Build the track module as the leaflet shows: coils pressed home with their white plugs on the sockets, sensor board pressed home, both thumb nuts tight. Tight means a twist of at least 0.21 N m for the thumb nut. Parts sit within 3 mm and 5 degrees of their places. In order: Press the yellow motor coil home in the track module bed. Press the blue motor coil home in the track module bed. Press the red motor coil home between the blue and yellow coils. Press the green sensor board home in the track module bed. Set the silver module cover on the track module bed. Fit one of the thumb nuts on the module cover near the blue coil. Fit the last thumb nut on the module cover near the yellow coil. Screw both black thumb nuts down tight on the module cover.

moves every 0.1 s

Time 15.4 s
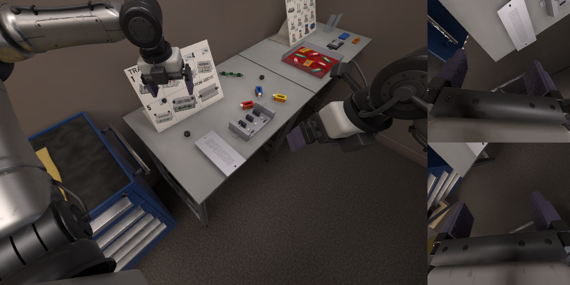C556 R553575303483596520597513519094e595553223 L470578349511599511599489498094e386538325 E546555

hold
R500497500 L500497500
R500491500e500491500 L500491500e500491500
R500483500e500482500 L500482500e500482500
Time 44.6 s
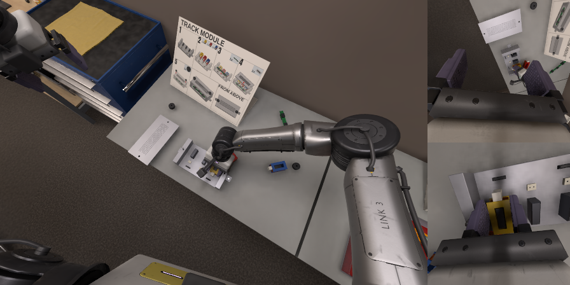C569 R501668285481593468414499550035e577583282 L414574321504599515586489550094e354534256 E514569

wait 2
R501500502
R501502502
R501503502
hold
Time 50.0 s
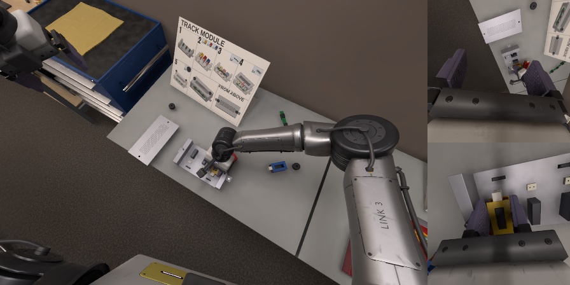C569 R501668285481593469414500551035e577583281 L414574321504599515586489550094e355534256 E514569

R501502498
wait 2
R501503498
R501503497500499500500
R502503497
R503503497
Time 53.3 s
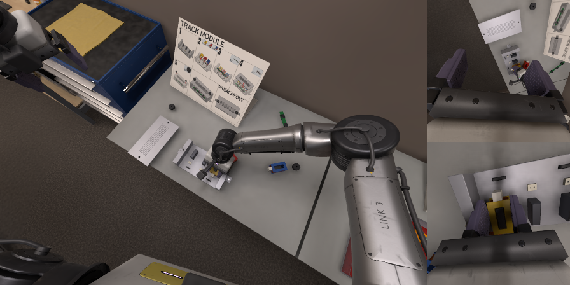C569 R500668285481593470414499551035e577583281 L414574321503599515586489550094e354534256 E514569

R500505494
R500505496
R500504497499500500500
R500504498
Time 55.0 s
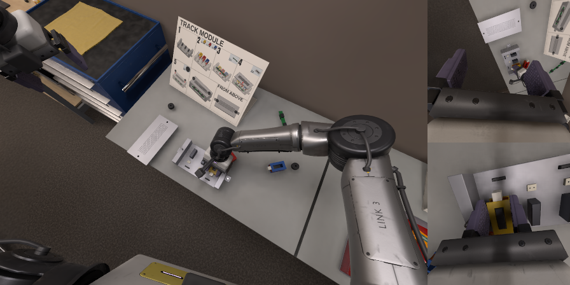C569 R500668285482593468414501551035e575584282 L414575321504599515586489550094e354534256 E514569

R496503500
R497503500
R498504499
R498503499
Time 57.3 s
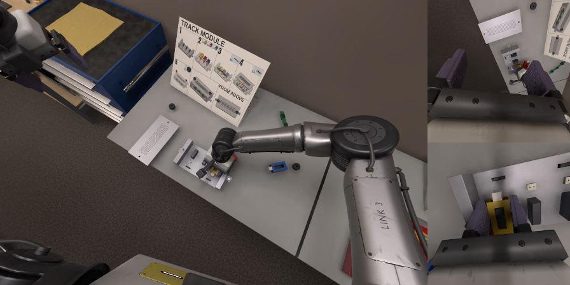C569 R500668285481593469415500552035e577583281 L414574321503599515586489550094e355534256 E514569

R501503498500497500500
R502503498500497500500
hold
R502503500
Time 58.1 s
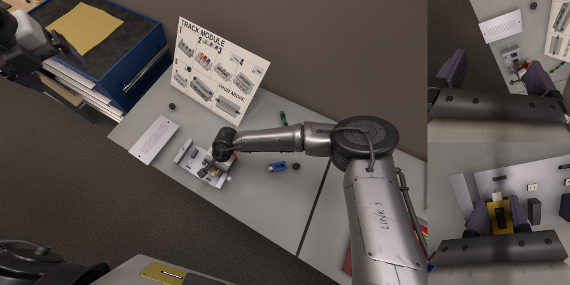C569 R501668285482593468413500550035e577584281 L413574321503599515586490550094e355534256 E514569

R506502502
R508502502
R509502502
R508502502
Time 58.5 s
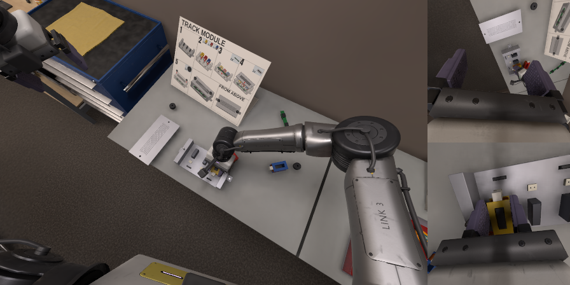C569 R501668285481593468413499550035e578583281 L413574321503599515586490550094e355534256 E514569

R506503502
R504503501500501499500
R502502500
R501502500
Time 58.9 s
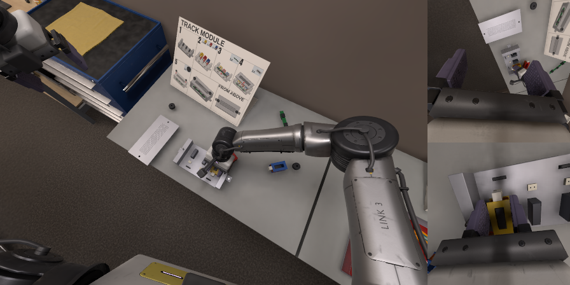C569 R501668285481593468414500550035e577584281 L414574321503599515586489550094e355534256 E514569

R500502499
R499502499
R498503498
hold
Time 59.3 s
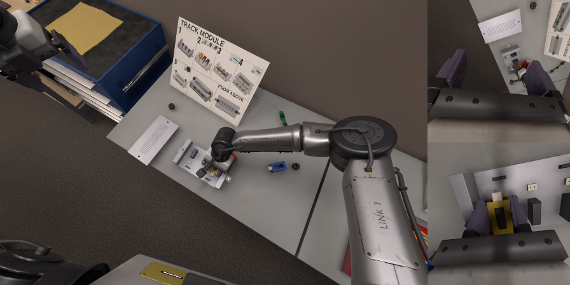C569 R500668285482593468414500550035e577584281 L414575321504599515586489550094e354534256 E514569

hold
R499502498
hold
R500502497
R500503496
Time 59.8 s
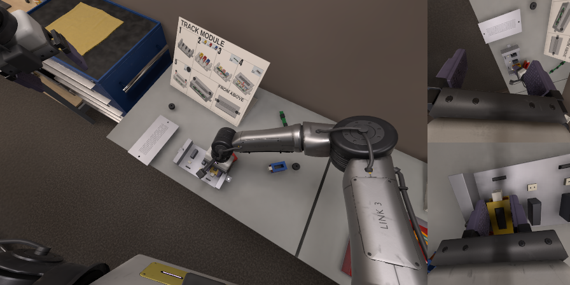C569 R500668285482593469414500550035e577584281 L414574321504599515586489550094e354534256 E514569

R501503496
R502503496
R502503494
R503503493
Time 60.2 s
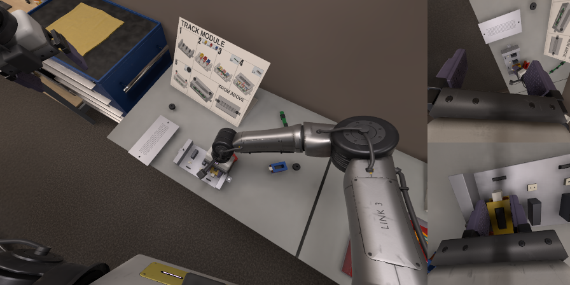C569 R501668285482593469414500550035e577584281 L413574321503599515586489550094e355534256 E514569

hold
R503503491
R503504492
R502504494499499500500
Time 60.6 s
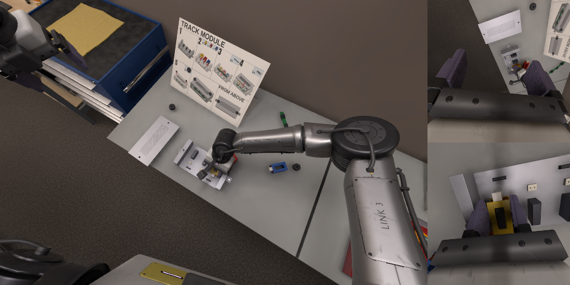C569 R501668285481593469414499550035e578584281 L413574321503599515586489550094e355534255 E514569

R501504496499498500500
R500505497
R500504499500499499500
R499504499500500499500
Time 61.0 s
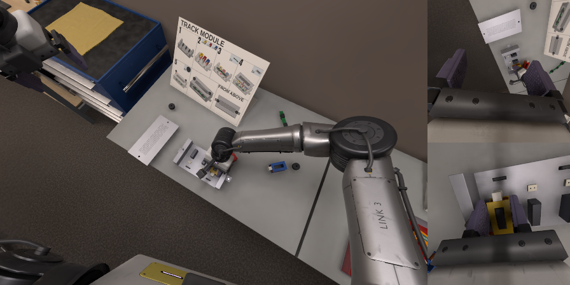C569 R500668285482593468413500550035e577584281 L414575321504599515586489550094e354534256 E514569

R499503500500501500500
R499503500501502500500
hold
hold
R499502499
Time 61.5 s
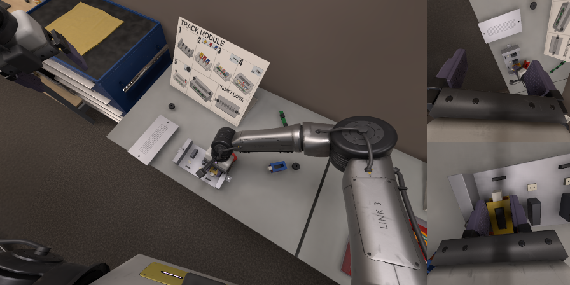C569 R500668285482593469414500551035e577584281 L414575321504599515586489550094e354534256 E514569

hold
hold
R499498499
R499492499
R499480499
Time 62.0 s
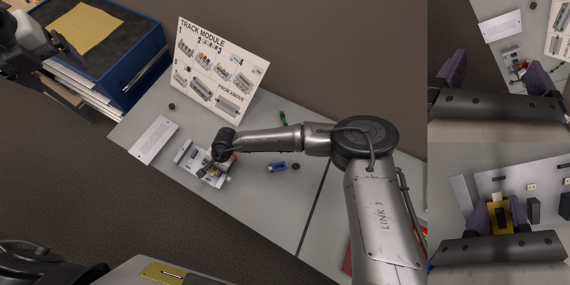C569 R500667285482593469414500551035e577583281 L414574321504599515586489550094e354534256 E514569

R499471499
R499470499
R500474500
R501482500
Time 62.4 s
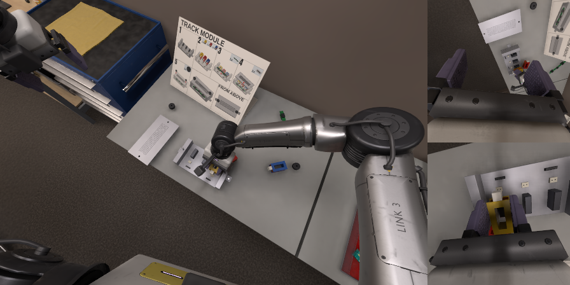C569 R500655285482593469414500551035e580576282 L414574321504599515586489550094e354534256 E514569

R500489500
R499501500
R500511500
R500518500
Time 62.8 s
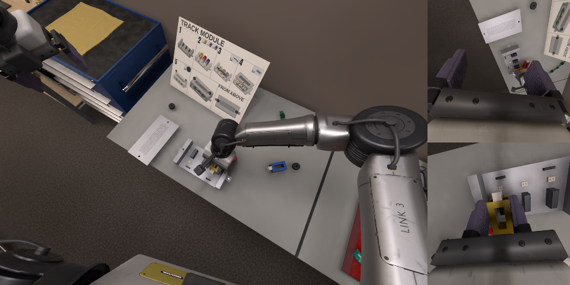C569 R500655285482593469414500551035e580576282 L414574321504599515586489550094e354534256 E514569

R500520500
R500516500
R500511500500499500500e495504501
hold
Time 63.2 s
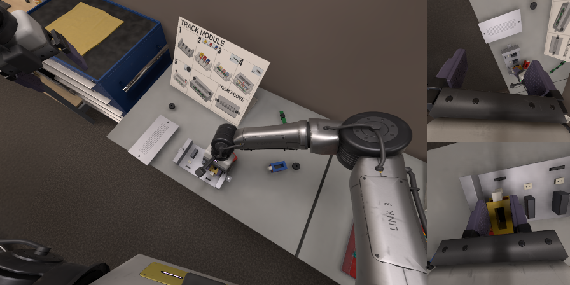C569 R500662285482593469414500551035e578580282 L414575321503599515586489550094e354534256 E514569

hold
hold
hold
hold
R500501500
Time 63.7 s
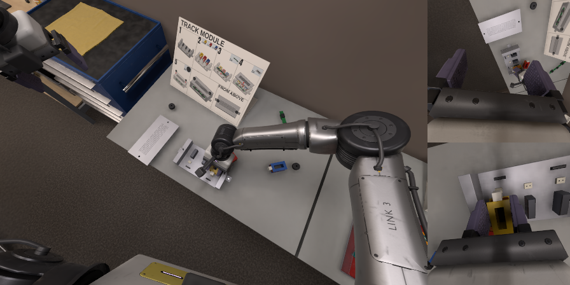C569 R500662285482593469414500550035e578580282 L414575321504599515586489550094e354534256 E514569

R501502502
R502503502
R502503502
R501505502500500500500
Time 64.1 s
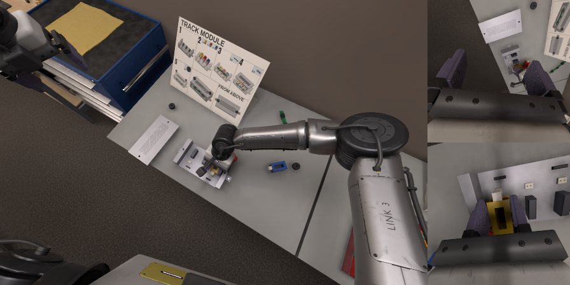C569 R501663285481593468414500550035e578581281 L414575321503599515586489550094e354534256 E514569

R501505502
R501505502
R501505502
R501506502
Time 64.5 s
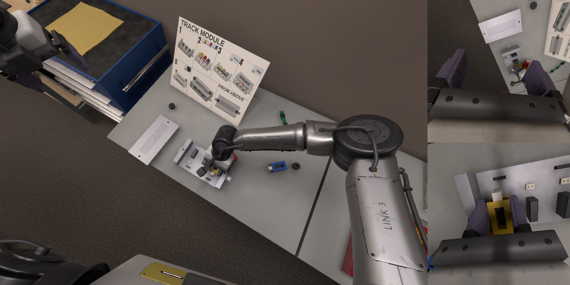C569 R500666286481593468414500550035e578583281 L414575321503599515586489550094e354534256 E514569

R501505502
R501505502
R501505502
R501506502
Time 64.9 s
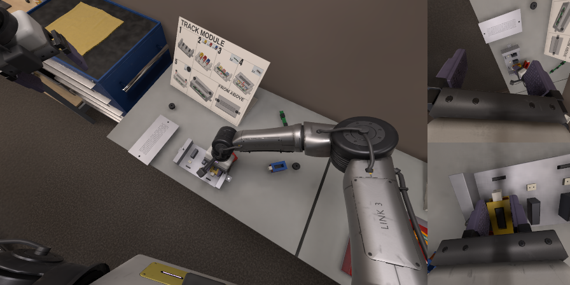C569 R500668286481593468414500550035e577584281 L414575321503599515586489550094e354534256 E514569

R501506502
R501499501500500500500
hold
R501500501501500500500
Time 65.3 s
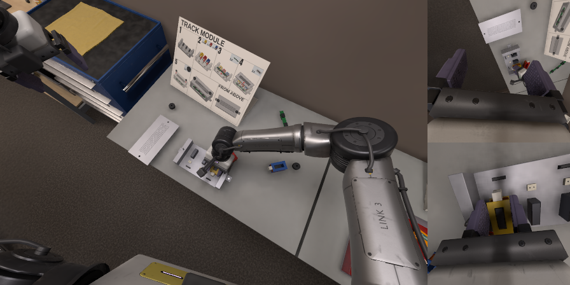C569 R500668286481593468414500550035e577584281 L414575321503599515586489550094e354534256 E514569

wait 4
R501501502
R501502502
hold
hold
R501502501
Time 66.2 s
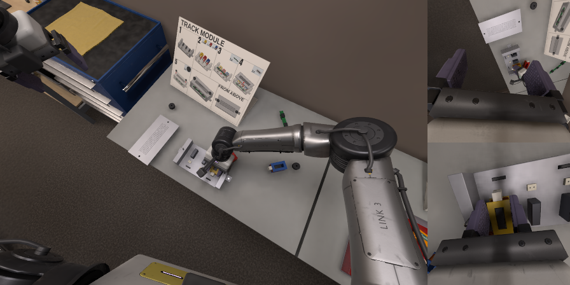C569 R500668286481593468414500550035e577585281 L414575321503599515586489550094e354534256 E514569

R501502500
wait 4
R501503500
hold
hold
R501502499
hold
R500502499
R499503500
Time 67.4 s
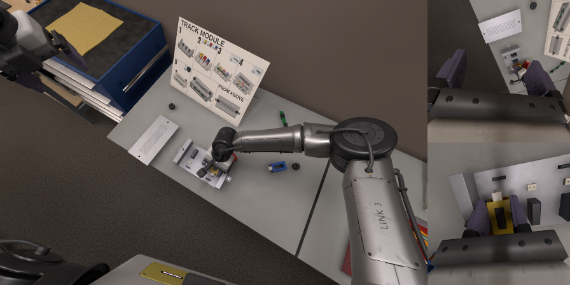C569 R500668285481593468414500550035e577585281 L414575321504599515586489550094e354534256 E514569

hold
R500503501
R500502501
hold
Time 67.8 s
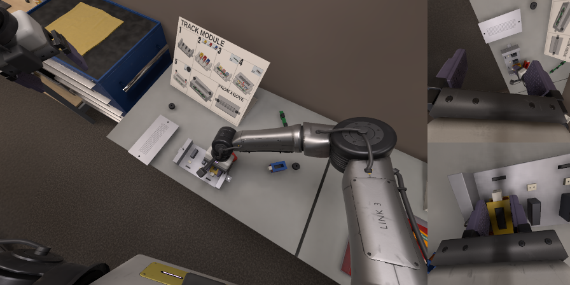C569 R500668286481593468414500550035e577585281 L414575321504599515586489550094e354534256 E514569

R501502502
hold
R502502502
R503502501
hold
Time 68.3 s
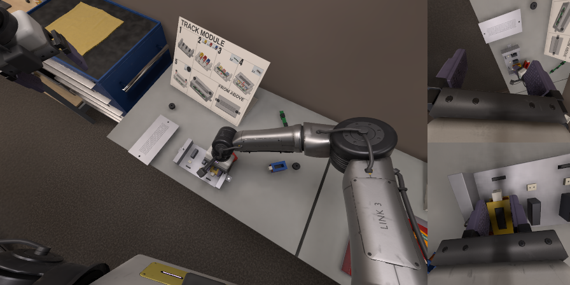C569 R501668286481593468414500550035e578585281 L414575321503599515586489550094e355534256 E514569

R503502500
hold
R503503499
hold
R502503498
R501503498
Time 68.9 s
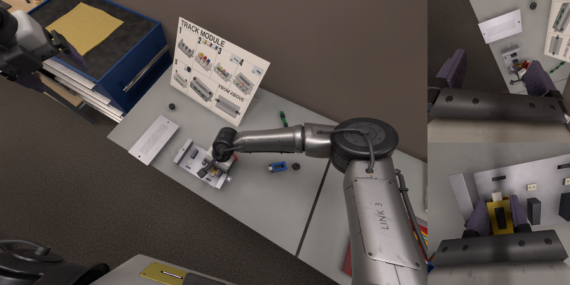C569 R501668285481593468414499550035e578585281 L414575321503599515586489550094e355534256 E514569

hold
R500503497
R499503498
R498503498
R498503499
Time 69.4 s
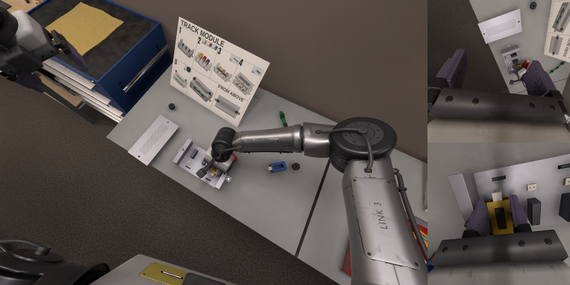C569 R500668285482593468414500550035e577585281 L414575321504599515586489550094e354534256 E514569

hold
R497503500
R497502501
hold
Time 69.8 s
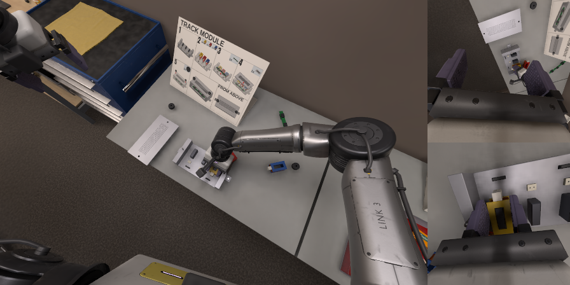C569 R500668286481593468414500550035e577585281 L414575321504599515586489550094e354534256 E514569

R497502502
R497502504
R498502504
hold
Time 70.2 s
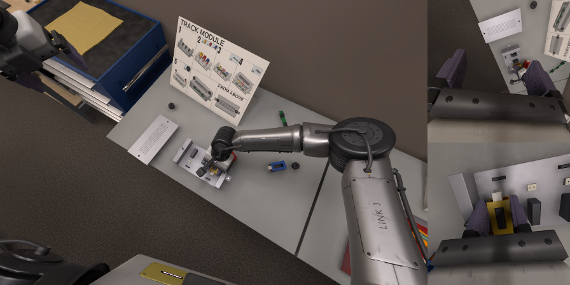C569 R500668286481593468414500550035e577585281 L414575320504599515586489551094e354534256 E514569

R499501503
R500501502
R501501500501501500500
R501501499
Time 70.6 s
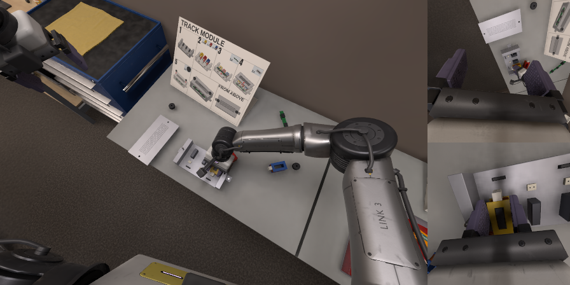C569 R500668285481593468414500551035e578585281 L414575321504599515586489550094e354534256 E514569

R501502498
hold
hold
R501503498500499500500
hold
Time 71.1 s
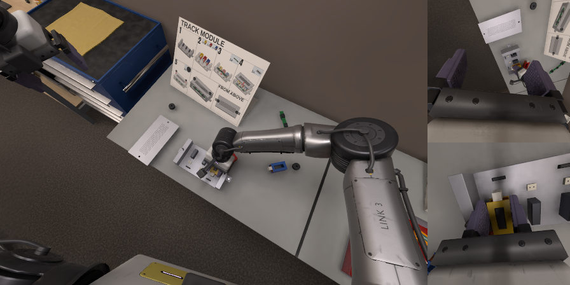C569 R500668285481593469414499551035e578585281 L414575321504599515586489550094e354534256 E514569

R502503498
R503503497
hold
R504503496
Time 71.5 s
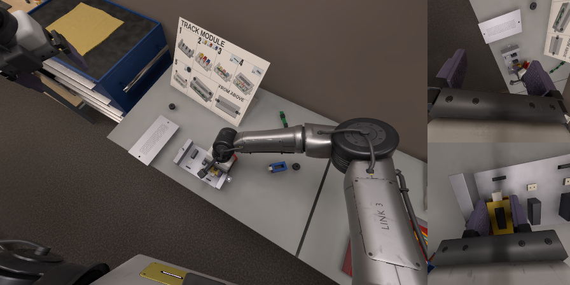C569 R501668285480593469414499550035e578585281 L414575321503599515586489550094e355534256 E514569

R504503495
hold
R505504493
hold
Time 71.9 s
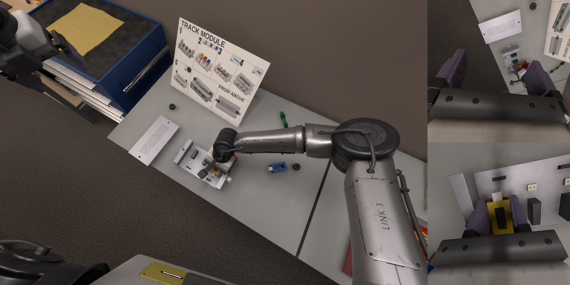C569 R501668285480593469414498550035e579585280 L413574321503599515586489550094e355534256 E514569

R503504494
R502505496
R501506496
hold
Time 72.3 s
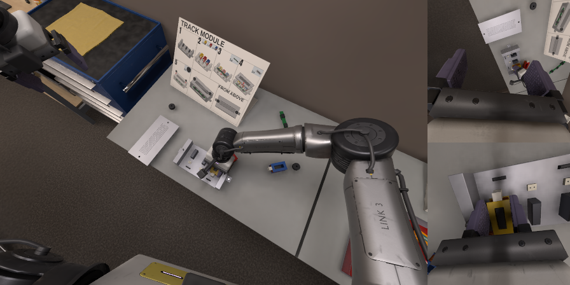C569 R501668285480593469414499551035e578585281 L414575321503599515586489550094e354534256 E514569

R501506497500499499500
R501505497
R501504497
R501503497
hold
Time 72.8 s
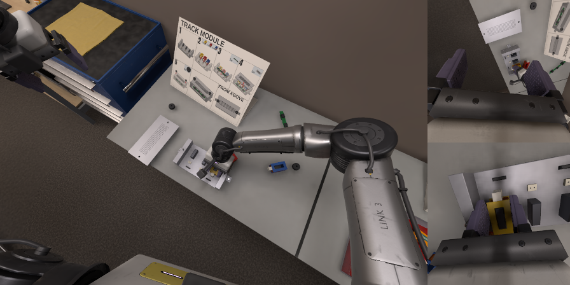C569 R500668285481593469413499550035e578585281 L414575321504599515586489550094e354534256 E514569

hold
R501503496
R502501495
R502500493
R501500492
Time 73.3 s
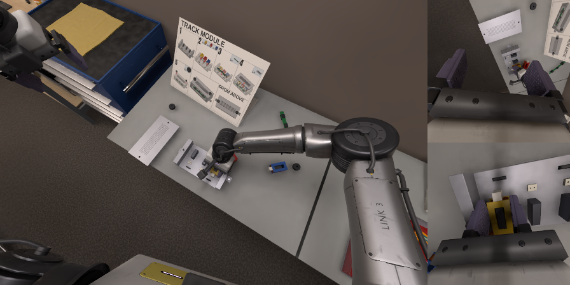C569 R501668285481593470414499550035e578585281 L413574321503599515586489550094e355534256 E514569

R501501492
R501503492
R501505491
R501506492
R501506493
R500506494499500500500
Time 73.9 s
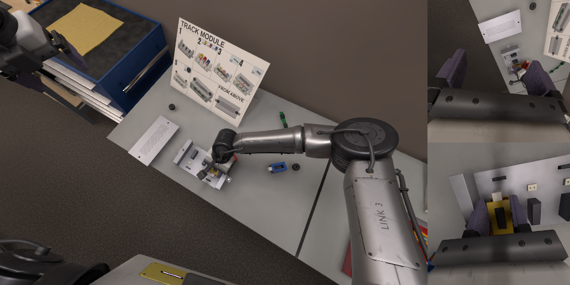C569 R501668285481593470414499550035e578585281 L414575321503599515586489550094e354534256 E514569

R500505496499501500500
R500504497
R500504498
R500503499499500500500
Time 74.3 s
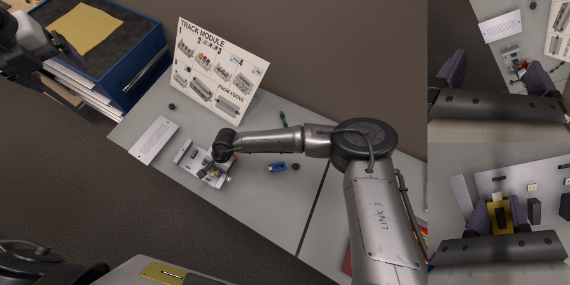C569 R500668285481593469414499551035e578585281 L414575321504599515586489550094e354534256 E514569

R500503499500498500500
hold
R499503498
hold
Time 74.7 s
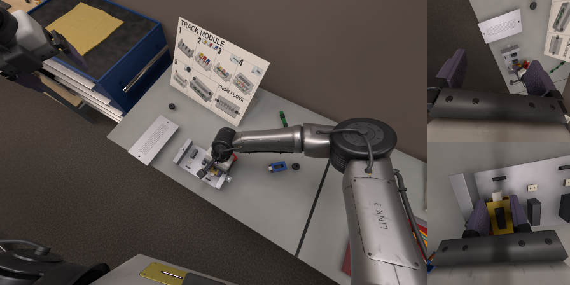C569 R500668285482593468413500549035e577585281 L414575321504599515586489550094e354534256 E514569

R498503498
R497503498
R496502498
R495502498
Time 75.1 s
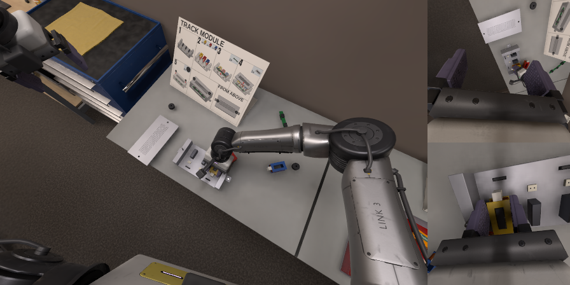C569 R500668285482593468413500550035e577585281 L414575321504599515586489550094e354534256 E514569

R494503498
R493503499
R491503499
R491502499
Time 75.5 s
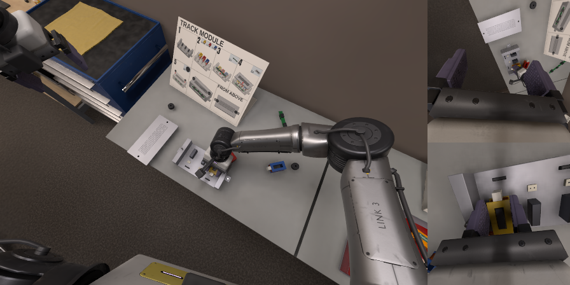C569 R500668285482593468413501550035e576585281 L414575321504599515586489550094e354534256 E514569

R494502499
R496502499500499500500
R497503499500500500500
hold
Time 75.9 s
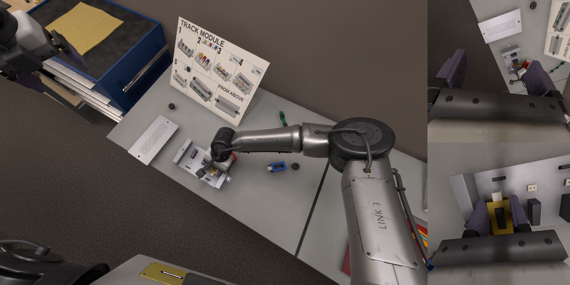C569 R500668285482593468414501550035e577585281 L414575321504599515586489550094e354534256 E514569

R497504499500500500500
R496503500
R495502501
R494500501
R494501503501500500500
R493501504
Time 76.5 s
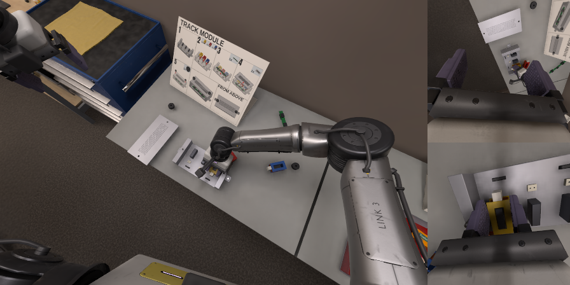C569 R500668285483593468414501550035e576585281 L414575321504599515586489550094e354534256 E514569

hold
R495501503
R497501502
R498501501501501500500
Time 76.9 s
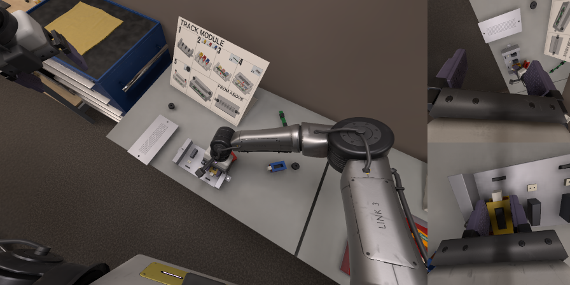C569 R500668285483593468414501550035e576585281 L414575321504599515586489550094e354534256 E514569

R500501500
R501501499
R502501498500499500500
R502502498
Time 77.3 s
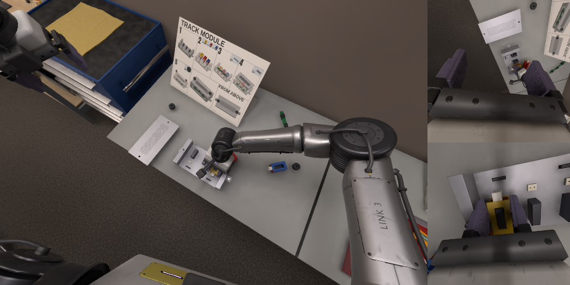C569 R501668285482593469414500551035e577585281 L414575321504599515586489550094e354534256 E514569

hold
R501503498500499499500
hold
R502503499
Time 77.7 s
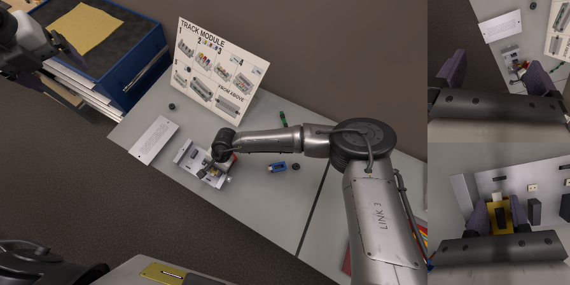C569 R501668285482593469413500550035e577585281 L414575321503599515586489550094e354534256 E514569

R503503500
hold
R504503500
R505502501
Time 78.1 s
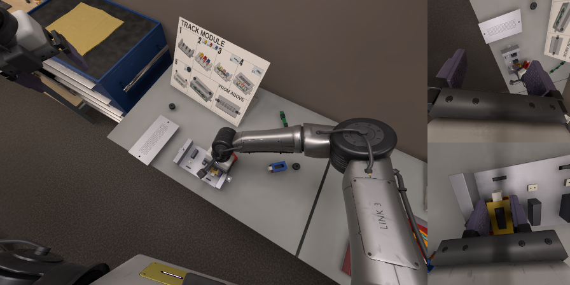C569 R501668285482593468413500550035e578585281 L413575321503599515586489550094e355534256 E514569

R506503502
R507503502
R508502501
R509502502
